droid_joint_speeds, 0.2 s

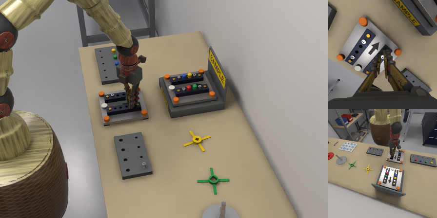R joints -30 19 39 93 0 28 167, 487 264 64, 0 0 -100, 68 -73 0, 8. Torso joints 265. Base. Camera 308 -1055 1298, 17 70 -69, 97 -23 0

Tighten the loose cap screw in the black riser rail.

[0.00, 0.00, 0.00, 0.00, 0.00, 0.00, 0.00, 0.86, 0.000, 0.000, 0.000, 0.00]
